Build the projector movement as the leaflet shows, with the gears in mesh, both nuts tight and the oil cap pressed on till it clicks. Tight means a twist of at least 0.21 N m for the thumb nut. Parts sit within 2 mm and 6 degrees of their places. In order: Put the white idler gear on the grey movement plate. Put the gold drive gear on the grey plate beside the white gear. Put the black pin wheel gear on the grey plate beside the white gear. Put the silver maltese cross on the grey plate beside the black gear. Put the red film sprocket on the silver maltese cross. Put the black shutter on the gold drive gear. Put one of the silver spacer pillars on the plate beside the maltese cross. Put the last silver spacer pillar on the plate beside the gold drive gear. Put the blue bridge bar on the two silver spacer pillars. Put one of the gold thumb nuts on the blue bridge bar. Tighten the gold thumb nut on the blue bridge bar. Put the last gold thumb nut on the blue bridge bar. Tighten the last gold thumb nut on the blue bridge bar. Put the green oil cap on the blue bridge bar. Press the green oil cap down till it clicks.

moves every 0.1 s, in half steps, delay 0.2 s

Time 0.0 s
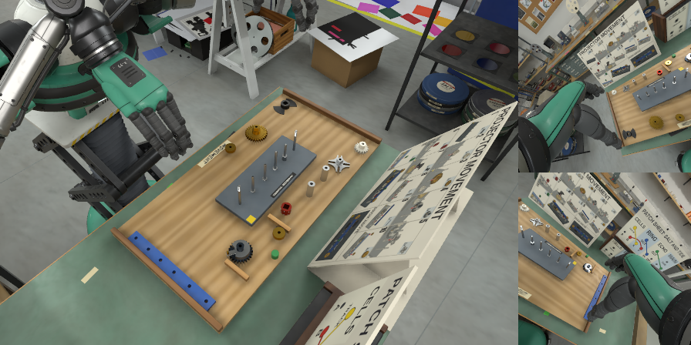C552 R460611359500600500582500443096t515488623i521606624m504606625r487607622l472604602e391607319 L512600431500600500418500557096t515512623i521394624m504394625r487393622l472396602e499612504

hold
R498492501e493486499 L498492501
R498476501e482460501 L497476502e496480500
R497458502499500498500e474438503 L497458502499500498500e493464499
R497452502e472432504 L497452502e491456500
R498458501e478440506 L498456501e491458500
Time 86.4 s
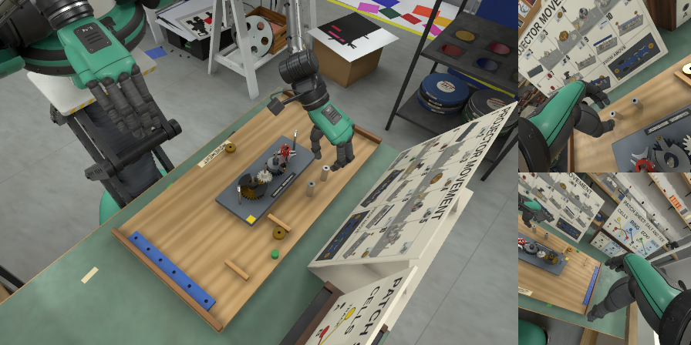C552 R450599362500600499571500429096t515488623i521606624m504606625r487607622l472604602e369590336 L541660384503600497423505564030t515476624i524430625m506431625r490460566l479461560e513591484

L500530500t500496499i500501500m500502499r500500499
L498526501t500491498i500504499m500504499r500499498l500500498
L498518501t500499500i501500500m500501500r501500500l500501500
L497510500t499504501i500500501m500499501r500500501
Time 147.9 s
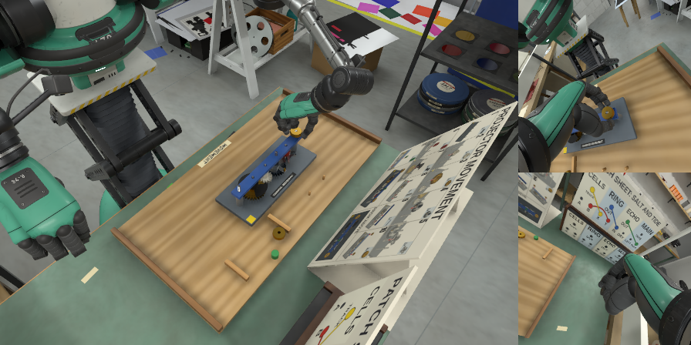C552 R439615311500600500571500430000t521544580i517548624m506544575r490540566l478538559e342596338 L524656403501600501592500460029t515476625i523431626m506432626r490458557l478458551e508595461

L501498502497386500500t500499500
L498498501497386500500m500500499r500501505l500501502e508490620
L498498501497386500500r500500502l500500502
L498498501497388500500
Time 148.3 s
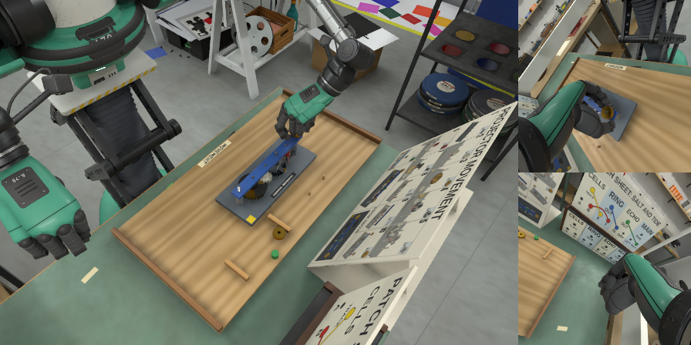C552 R440615311500600500571500430000t521544580i517548624m506544575r490540566l478538559e342596338 L524656403500600501592499540035t515479625i523429626m506428626r490460564l479460558e513595480

L500498500497394500500r500500501e487484585
L500498500497402500500l501501501
L498496501497410500500
L497498500497416500500
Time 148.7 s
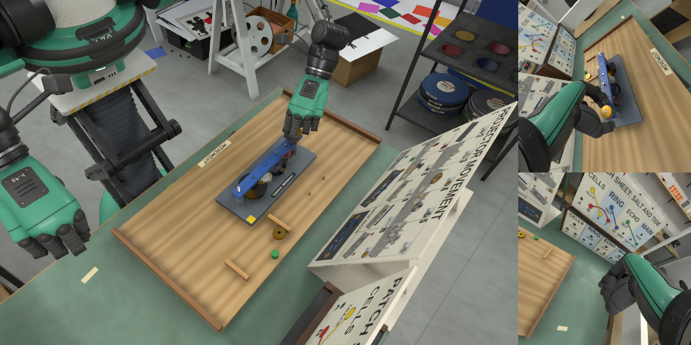C552 R439615311500600500571500430000t521544580i517548624m506544575r490540566l478538559e342596338 L525656404500600501537499593034t515478625i523429626m506428625r490460566l478460559e512592501

L496498498499420498500
Re500502500 L497500500499422498500e498504510
L499498498499420498500e502516499
Re500498500 L502498499499414498500
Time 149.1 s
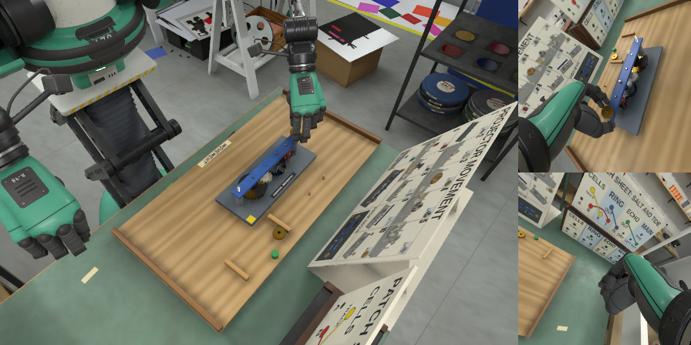C552 R439615311500600500571500430000t521544580i517548624m506544575r490540566l478538559e342596338 L524656404500600501477499597034t515478625i523429626m506428625r490460566l479461560e510589509

L500498497499404498500
L499498498499394498500
L497502500502388499500
R500500500 L500500500502386499500
